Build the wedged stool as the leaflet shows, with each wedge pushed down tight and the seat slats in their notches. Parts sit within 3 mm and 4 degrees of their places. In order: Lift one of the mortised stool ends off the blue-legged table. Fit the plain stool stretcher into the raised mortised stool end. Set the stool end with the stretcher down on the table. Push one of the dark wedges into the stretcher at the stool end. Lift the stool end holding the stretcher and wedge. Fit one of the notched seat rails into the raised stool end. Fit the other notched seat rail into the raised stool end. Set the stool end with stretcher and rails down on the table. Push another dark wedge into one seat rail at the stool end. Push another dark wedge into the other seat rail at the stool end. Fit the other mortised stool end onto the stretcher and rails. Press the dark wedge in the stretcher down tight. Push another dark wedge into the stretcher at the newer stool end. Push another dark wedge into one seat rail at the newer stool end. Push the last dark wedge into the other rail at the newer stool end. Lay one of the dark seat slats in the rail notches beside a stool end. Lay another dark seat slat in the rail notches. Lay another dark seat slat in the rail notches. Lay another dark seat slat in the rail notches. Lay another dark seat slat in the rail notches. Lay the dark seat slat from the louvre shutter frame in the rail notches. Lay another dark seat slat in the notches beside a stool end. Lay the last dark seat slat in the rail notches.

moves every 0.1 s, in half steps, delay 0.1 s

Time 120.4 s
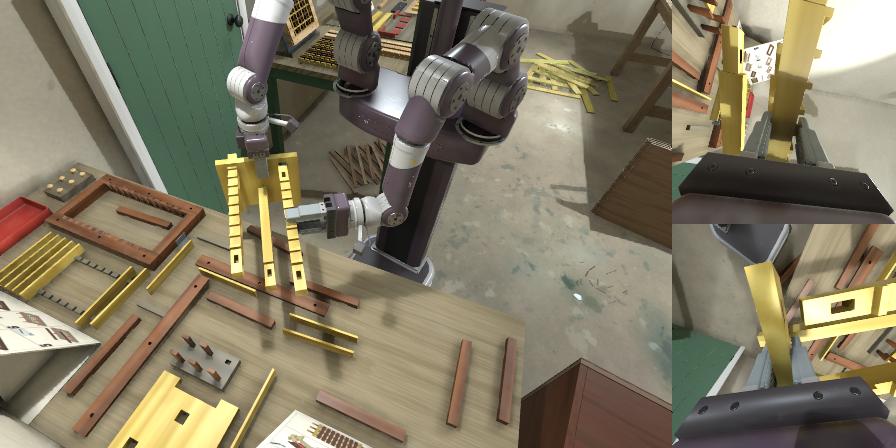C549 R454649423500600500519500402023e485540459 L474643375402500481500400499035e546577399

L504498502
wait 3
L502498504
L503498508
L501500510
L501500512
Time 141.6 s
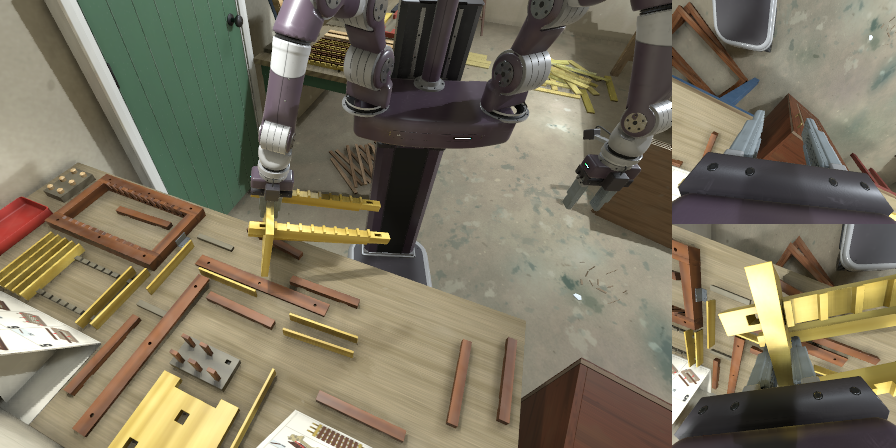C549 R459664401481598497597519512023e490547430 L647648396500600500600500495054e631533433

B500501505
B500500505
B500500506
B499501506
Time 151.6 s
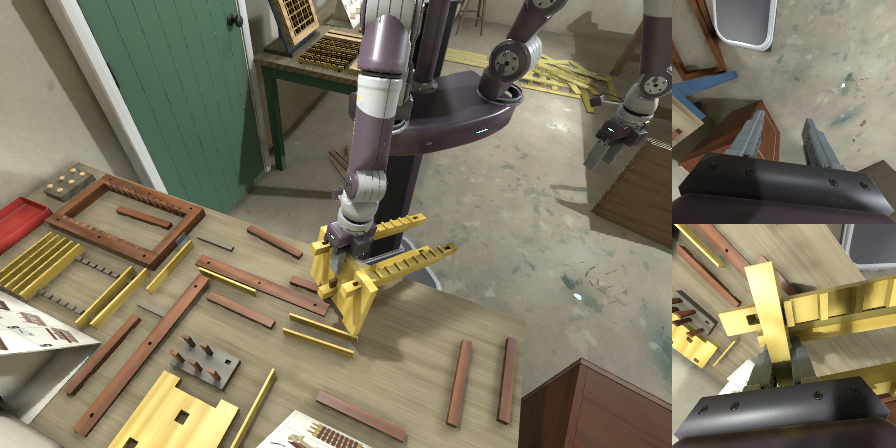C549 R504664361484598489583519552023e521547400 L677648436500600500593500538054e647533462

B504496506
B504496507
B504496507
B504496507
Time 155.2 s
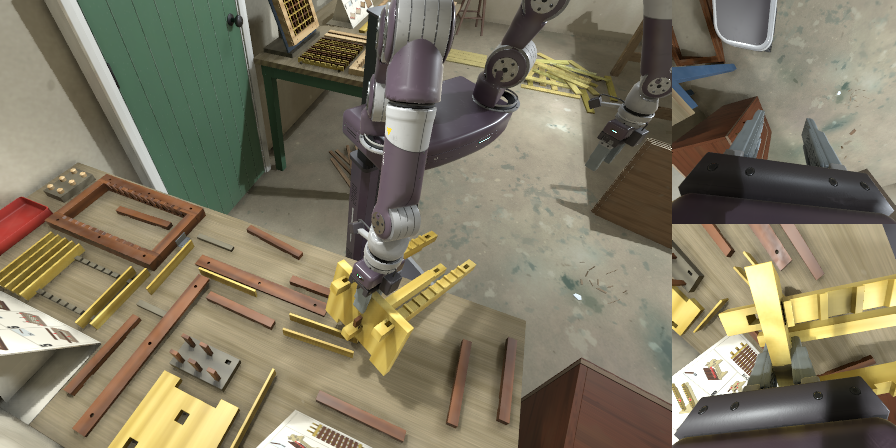C549 R516664338486598487575519563023e527547380 L677648436500600500587500550054e644533458

B501500501
hold
B501499502
B501499502
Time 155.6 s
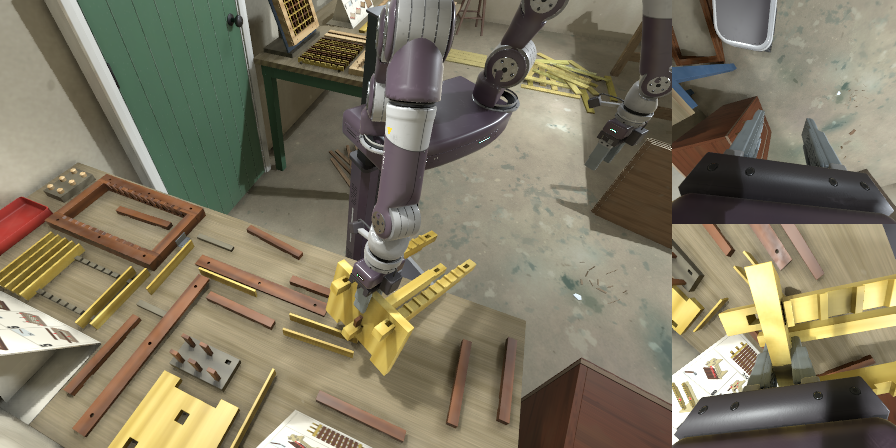C549 R517664338486598487575519563023e527547379 L678648436500600500587500550054e644533458

B502498503
B502498503
B502498503
B502498504
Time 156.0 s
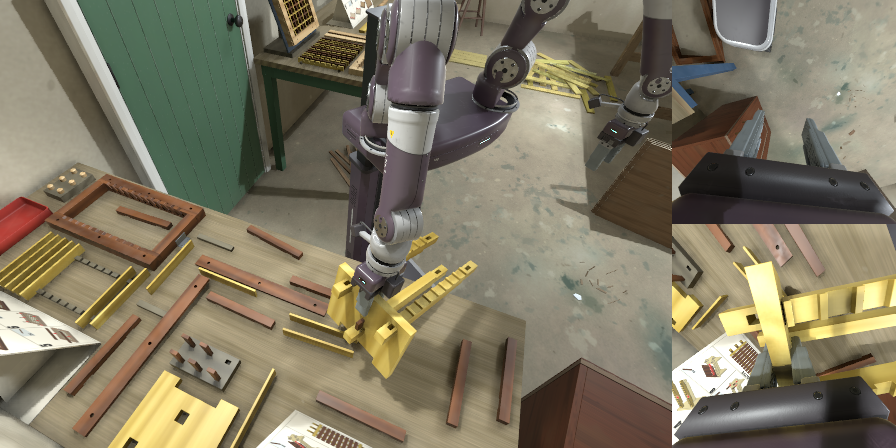C549 R517664336486598487575519563023e528547378 L677648436500600500586500551054e644533458

B503498505
B503497505
B503497505
B503497505
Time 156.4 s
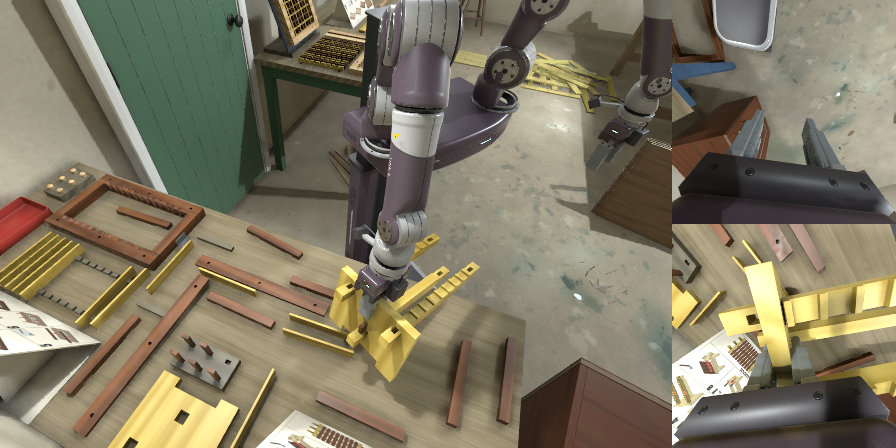C549 R519664334486598487574519564023e529547376 L678648436500600500586500552054e644533457

B503497505
B503497506
B504496506
B504496507
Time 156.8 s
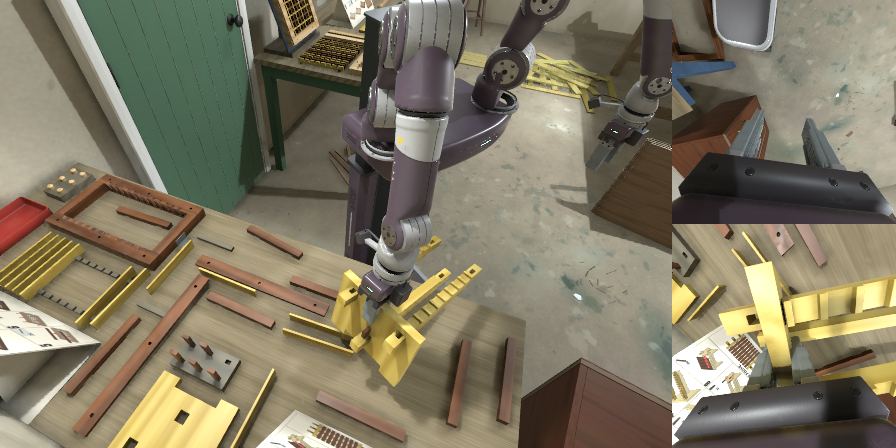C549 R521664332486598486573519566023e530547374 L678648436500600500585500553054e643533457

B504496507
B504497507
B504496506
B504496507
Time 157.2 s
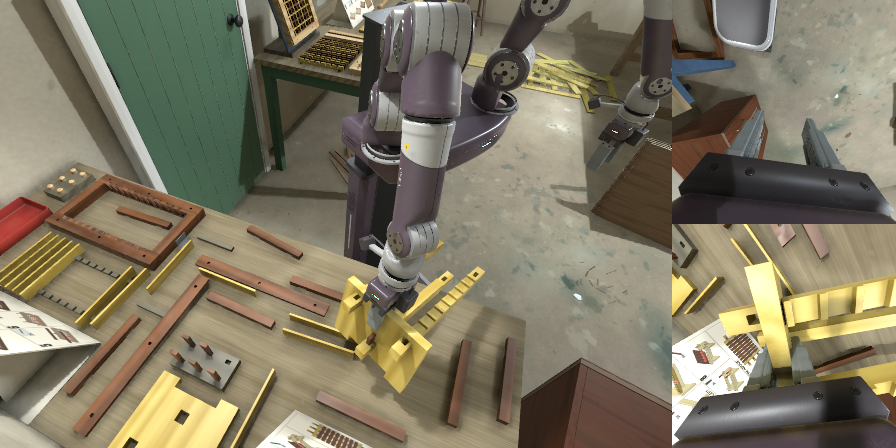C549 R523664329487598486572519567023e531547371 L678648436500600500584500555054e643533456

B504496507
B504496507
B504496507
B504496507
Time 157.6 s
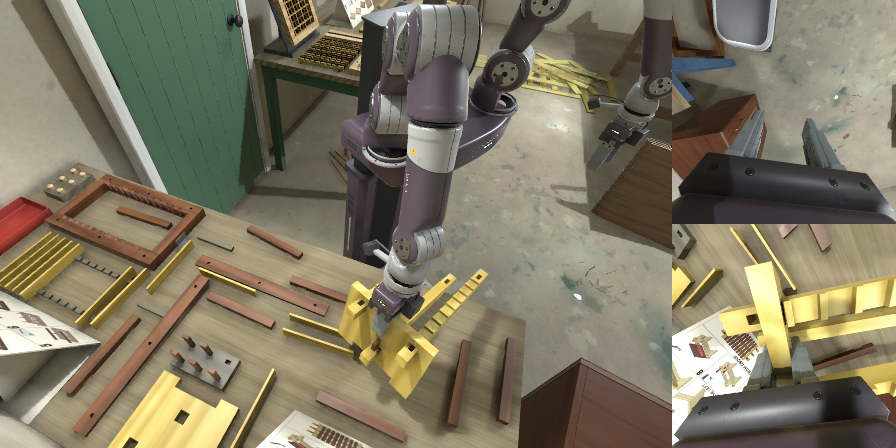C549 R525664326487598486570519569023e532547368 L678648436500600500583500556054e642533455

B504496507
B504496507
B504497507
B504497506
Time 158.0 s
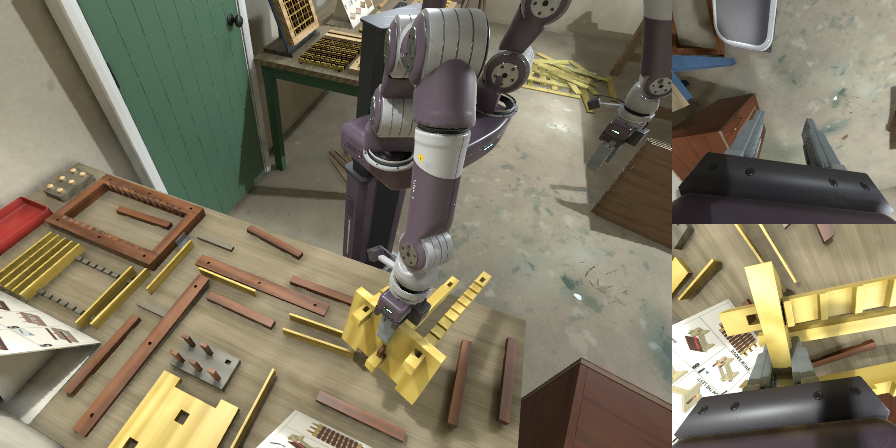C549 R527664322487598486569519570023e534547365 L678648436500600500581500558054e642533455

B504496506
B503496506
B503497506
B503497506
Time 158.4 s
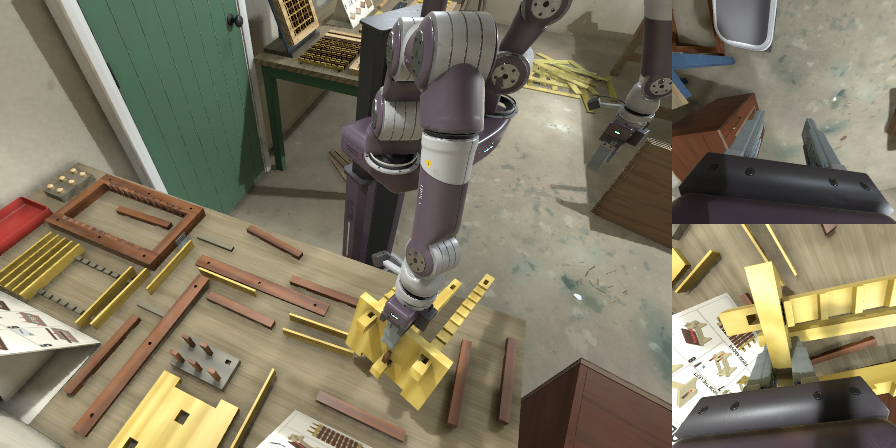C549 R529664320487598485568519571023e535547362 L678648436500600500580500560054e642533454

B503497505
B503497505
B503498505
B502498504
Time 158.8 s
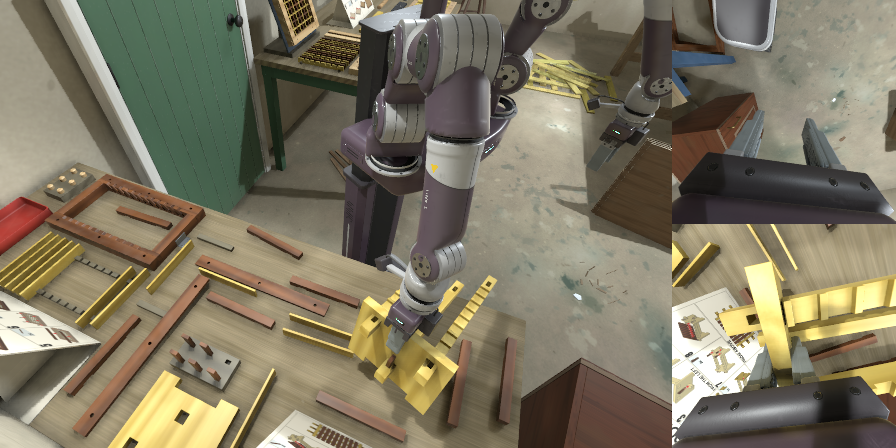C549 R531664318488598485566519572023e536547360 L678648436500600500579500561054e642533453

B502498503
B502498503
B502498503
B501498503
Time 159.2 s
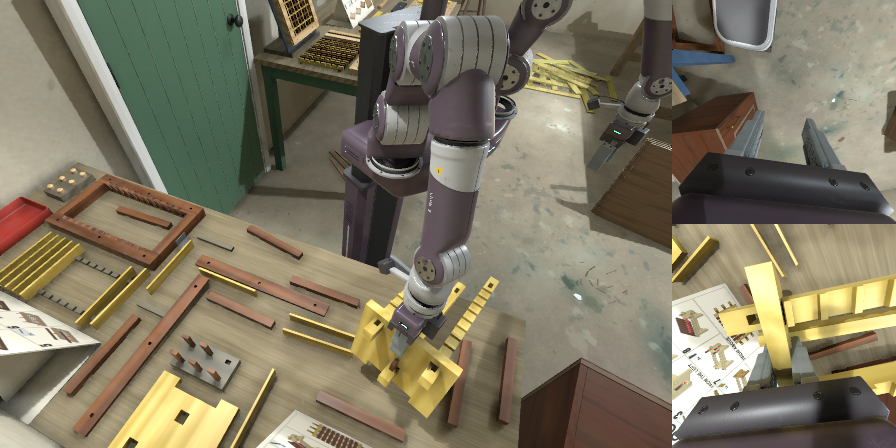C549 R532664316488598485566519573023e537547359 L678648436500600500579500562054e641533453

hold
B501499502
hold
hold
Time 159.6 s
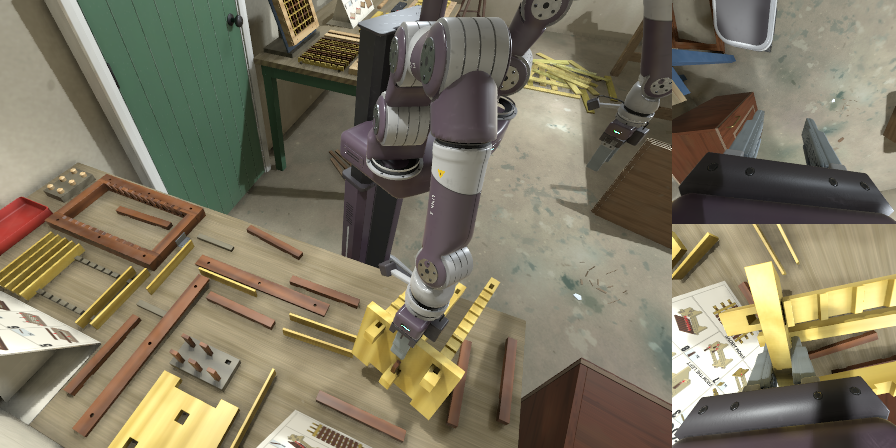C549 R533664315488598485565519573023e538547358 L678648436500600500578500562054e641533453

B502498503
B507494512
B512489519
B511490518
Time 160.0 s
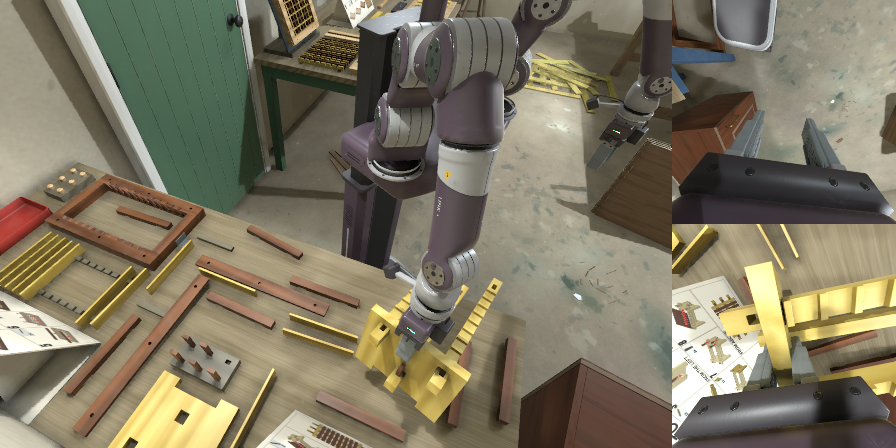C549 R536664313488598484564520575023e539547356 L678648437500600500577500564054e641533452

hold
hold
hold
hold
